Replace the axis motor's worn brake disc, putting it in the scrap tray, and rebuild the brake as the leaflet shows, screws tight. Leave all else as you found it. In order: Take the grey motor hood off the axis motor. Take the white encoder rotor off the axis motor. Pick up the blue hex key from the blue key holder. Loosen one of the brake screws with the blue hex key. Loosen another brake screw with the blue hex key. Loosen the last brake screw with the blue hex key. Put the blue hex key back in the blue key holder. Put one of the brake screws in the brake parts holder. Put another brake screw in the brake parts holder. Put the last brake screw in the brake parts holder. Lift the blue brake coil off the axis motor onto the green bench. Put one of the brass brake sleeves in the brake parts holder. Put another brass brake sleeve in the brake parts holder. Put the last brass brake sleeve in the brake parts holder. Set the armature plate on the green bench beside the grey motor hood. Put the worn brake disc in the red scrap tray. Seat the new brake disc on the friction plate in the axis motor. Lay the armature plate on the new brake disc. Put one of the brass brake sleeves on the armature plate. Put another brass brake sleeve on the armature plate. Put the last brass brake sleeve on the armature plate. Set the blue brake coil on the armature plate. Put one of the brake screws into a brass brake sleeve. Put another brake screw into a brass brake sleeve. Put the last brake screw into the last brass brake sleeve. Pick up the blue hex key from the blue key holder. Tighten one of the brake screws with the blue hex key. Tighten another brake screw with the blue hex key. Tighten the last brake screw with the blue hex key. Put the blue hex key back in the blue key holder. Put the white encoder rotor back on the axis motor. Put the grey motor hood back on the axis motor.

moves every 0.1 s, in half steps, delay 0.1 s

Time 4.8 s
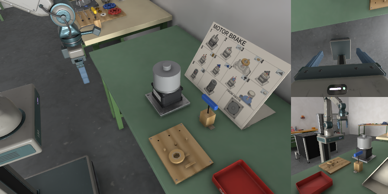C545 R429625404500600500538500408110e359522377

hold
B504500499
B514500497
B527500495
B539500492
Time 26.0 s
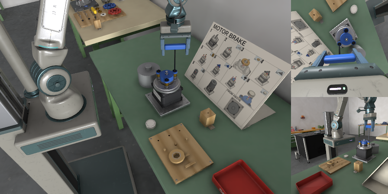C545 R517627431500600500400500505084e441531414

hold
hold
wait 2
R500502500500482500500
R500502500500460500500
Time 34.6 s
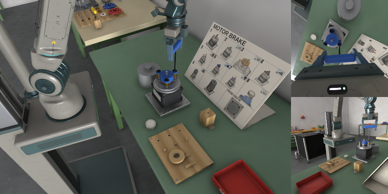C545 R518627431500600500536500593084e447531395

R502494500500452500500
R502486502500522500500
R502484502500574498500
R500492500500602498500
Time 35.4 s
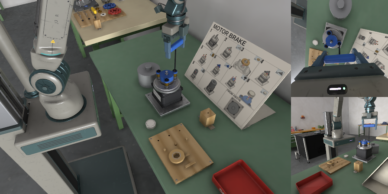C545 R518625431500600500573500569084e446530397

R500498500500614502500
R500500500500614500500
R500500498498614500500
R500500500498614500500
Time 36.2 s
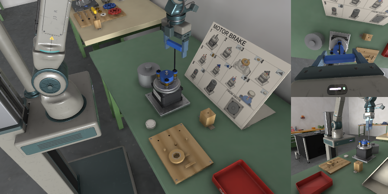C545 R518625431500600500557500418084e443530404

R500500500500614500500
R500500498500614502500
R500500500500614500500
R500500500500614500500
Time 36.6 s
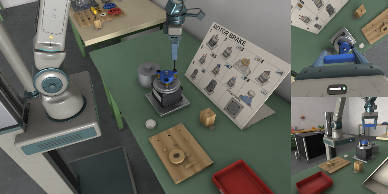C545 R518624431500600500474500403084e442530407

R498498500500614500500
R498498498500614500500
R498500498498614500500
R500500500498614500500
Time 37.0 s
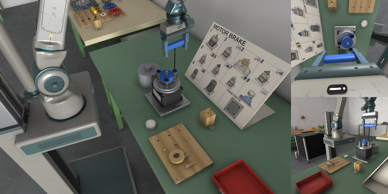C545 R518624431500600500410500457084e441530410

R500500500500614500500
R500504500500608500500
R498510498500568500500
R500514500
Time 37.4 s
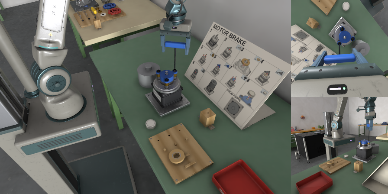C545 R517625431500600500408500539084e440531414

R500510500
R500504500500500500500
hold
hold
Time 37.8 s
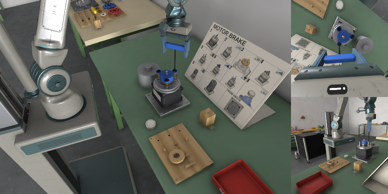C545 R517626431500600500412500548084e440531415

R500502500500450500500
R500502500500400500500
R500502500500382500500
R502502500502380500500
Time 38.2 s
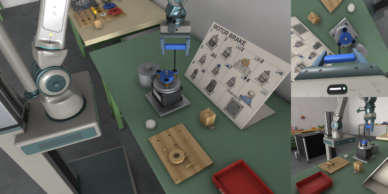C545 R517626431500600500400500503084e441531413

R502502500502380500500
R500502502502380500500
R500502502500380500500
R500502502500380500500
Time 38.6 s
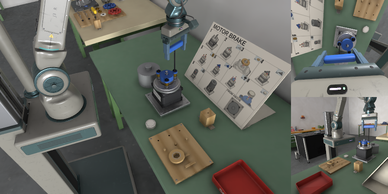C545 R518626431501600500435500424084e442530409

R500502502502380502500
R500502502502380502500
R500502502502380500500
R498502502502380500500
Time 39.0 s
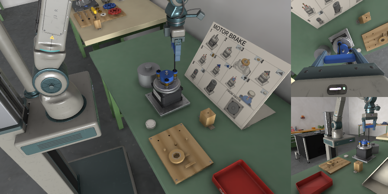C545 R518626431500600500519500402084e443530405

R498502502500380500500
R498502502500380500500
R500502500502382502500
R500502500502382502500
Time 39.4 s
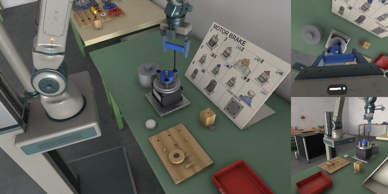C545 R518626431501600500589499454084e444530402

R498502500500380500500
R498502500500380498500
R500502500502380500500
R500502500502380500500
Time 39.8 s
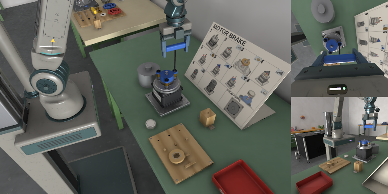C545 R518626431501600500591500541084e446531398

R500502500500382500500
R500502500500382498500
R502502500502380500500
R502500500502392500500
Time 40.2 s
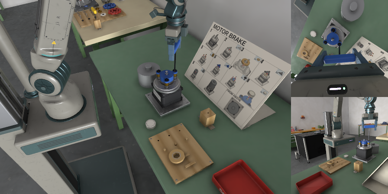C545 R517626431500600499525501597084e448531394

R502494500502454498500
R502486500502522498500
R502484502500574498500
R500494502498602500500
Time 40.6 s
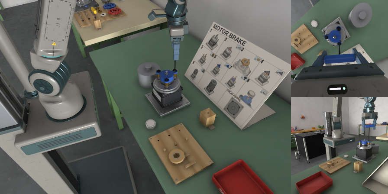C545 R518625431500600500508500600084e448531392

R500500500498612502500
R500500500500614502500
R500498500500614500500
R500500500498614500500
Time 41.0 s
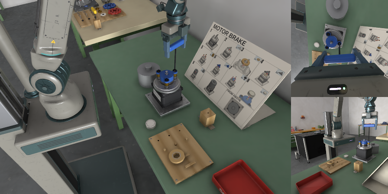C545 R518624431500600500580500560084e446531396

R500500500500614502500
R500500500500614502500
R500498498498614500500
R500498500498614500500
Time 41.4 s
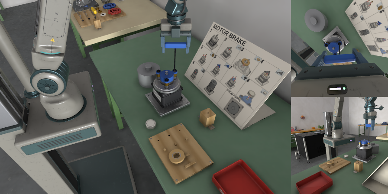C545 R518624431500600500598500479084e445530399

R500500500500614500500
R500500500500614500500
R500500500500616500500
R500500500500616500500
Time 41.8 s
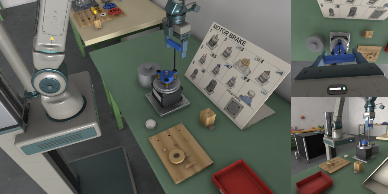C545 R518624431500600500548500412084e444530403

R500500498500614502500
R498498498500614502500
R498498500500614500500
R500500500498614500500
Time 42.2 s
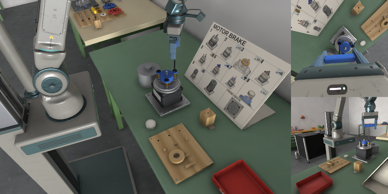C545 R518624431500600500464500407084e442530406

R500500498498614500500
R500500500500614500500
R498498500500614498500
R498500500500614500500
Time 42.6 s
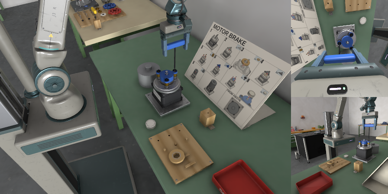C545 R518624431500600500406500467084e441530410

R500500498500614500500
R500504498498608500500
R500510500498568500500
R500514500
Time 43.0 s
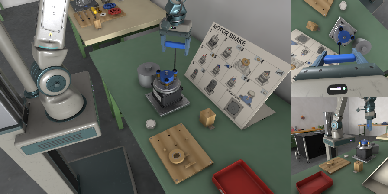C545 R517625431500600500410500545084e440530413

R500510500
hold
hold
R500502500500450500500
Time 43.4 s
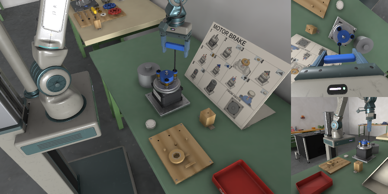C545 R517626431500600500412500548084e441531414

R500502500502402500500
R502502500502382500500
R502502500502380500500
R500502502500380500500
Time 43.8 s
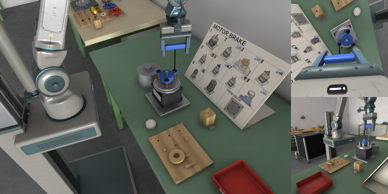C545 R518626431500600500402500481084e441531411

R500502502500380500500
R500502502502380500500
R500502502502380502500
R500502502502380502500
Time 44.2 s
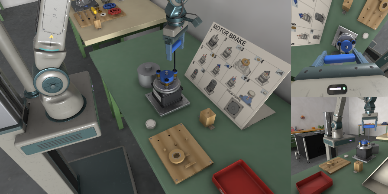C545 R518626431501600500454500411084e442530407

R500502502502380500500
R498502502502380500500
R498502502500382500500
R498502502500382500500
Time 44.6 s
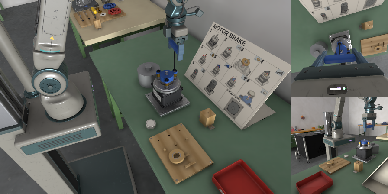C545 R518626431501600500541500409084e444530404

R500502502502380502500
R500502500502380502500
R498502500500380500500
R498502500500380498500
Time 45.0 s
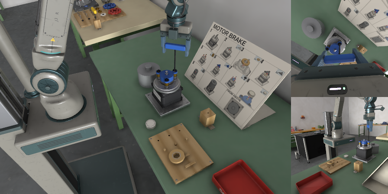C545 R518626431500600500597500475084e445530400

R500502500502380500500
R500502500502382502500
R500502500500382500500
R500502500500380498500
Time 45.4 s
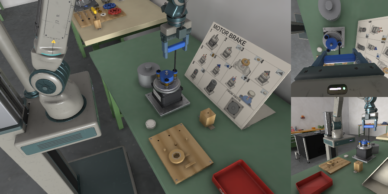C545 R518626431500600500580500560084e447531396

R502502500502380498500
R502502500502382500500
R502502500502390498500
R502502500502430498500
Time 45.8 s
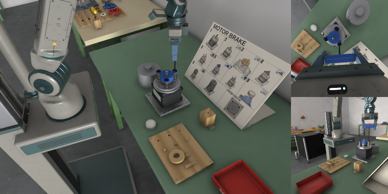C545 R518626431500600499504501600084e449532392

hold
hold
R502502502500500498500
R502500502
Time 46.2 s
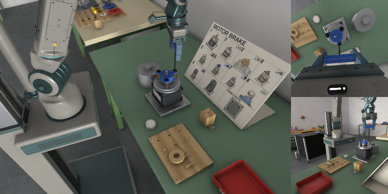C545 R518626431500600500483500599084e449532390

R502492502
R502484502502508500500
R502476502500546498500
R500480498500588500500
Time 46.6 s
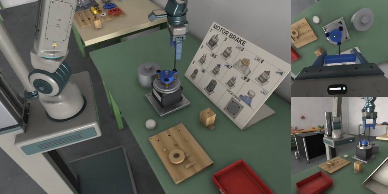C545 R518624431500600500489500599084e449532390

R498482500500606502500
R496482499498608502500
R490486500498608502500
R484490502500608500500
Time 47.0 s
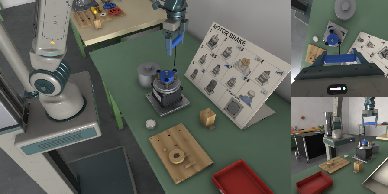C545 R517620431500600500563500578084e445530394

R480492499500608500500
R478492501498608502500
R478494501498608502500
R476496500500608502500
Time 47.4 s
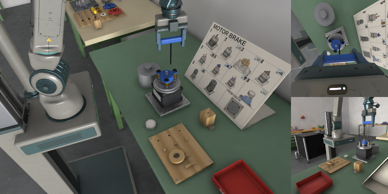C545 R513618431500600500600500508084e440528397

R476494500500610500500
R476494500500610500500
R477496503500608502500
R478498501500608502500
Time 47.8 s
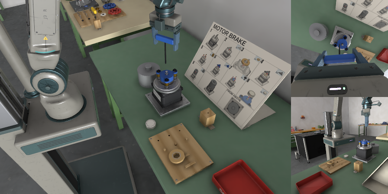C545 R507617431500600500573500432084e434526399

R480500501498608502500
R480504501498608502500
R484506502500610500500
R486508500500610500500
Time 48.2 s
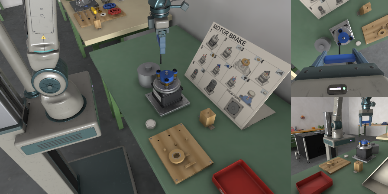C545 R503618432499600500501500400084e430525400

R488510500500608500500
R492512501500608500500
R494512499500608500500
R494512499500608500500
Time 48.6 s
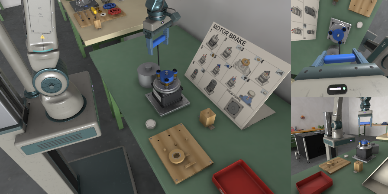C545 R501620432500600500427500431084e428524401

R496510499500610500500
R498510500498602500500
R500514500498562500500
R500518500500522500500
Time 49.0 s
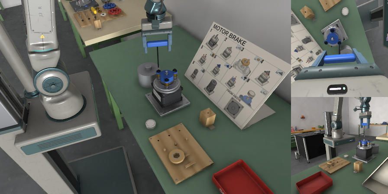C545 R500623432500600500400500500084e428525402

R500512500
hold
R500498500500500500500
hold
R500502500
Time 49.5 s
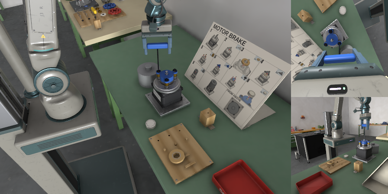C545 R500625432500600500400500504084e429525403

R500508500
R500514500
R500510500
R500504500
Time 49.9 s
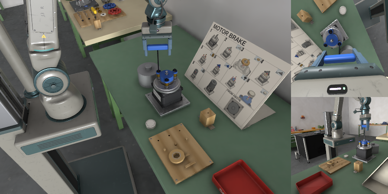C545 R500627432500600500400500504084e430525403

hold
hold
R500500500500482500500
R500502500500462500500
R500502500500446500500
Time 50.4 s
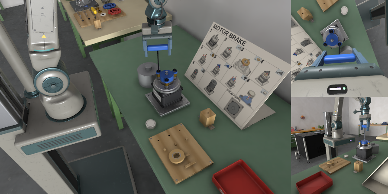C545 R500627432500600500400500495084e430525403

R500502500502434500500
R500502500500412500500
R500502502500394500500
R500502502500388500500
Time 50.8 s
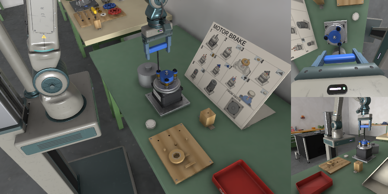C545 R500627431500600500417500444084e431525402

R500502502500388500500
R500502500500388500500
R500502500502390500500
R498502500502390500500
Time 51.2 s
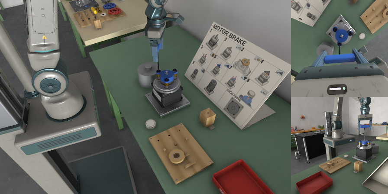C545 R500627432500600500487500401084e431525401

R498502502500388500500
R498502502500390500500
R498502500500390502500
R498502500500390502500
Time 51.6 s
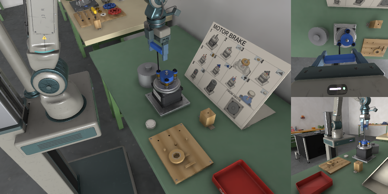C545 R500627432501600500564500423084e432525399

R498502500500390500500
R498502498500390500500
R498502498500390500500
R498502498500390500500
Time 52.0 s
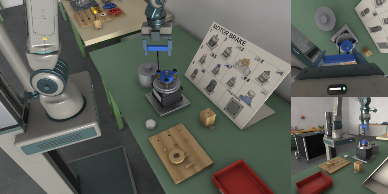C545 R500627432501600500600500496084e432525398

R498502498500390500500
R498500498500390500500
R500500498498390500500
R500500498498390500500
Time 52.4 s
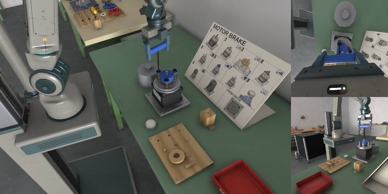C545 R500627432500600501571499571084e433525396

R500500498500390500500
R500500498500390498500
R500500498500400498500
R500492500500458500500
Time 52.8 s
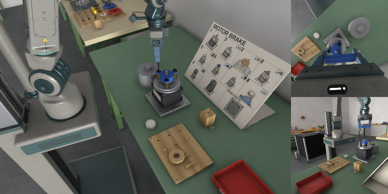C545 R500627432500600500496500600084e434526394

R500484500500524500500
R500484500498574500500
R500494500498602500500
R502500500500612502500
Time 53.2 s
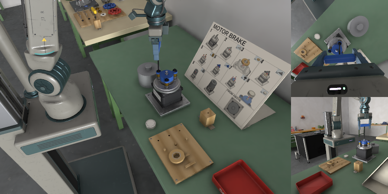C545 R500625431500600500522500598084e432525394

R500500500500614502500
R500500500500614500500
R500500502498614500500
R500500500498614502500
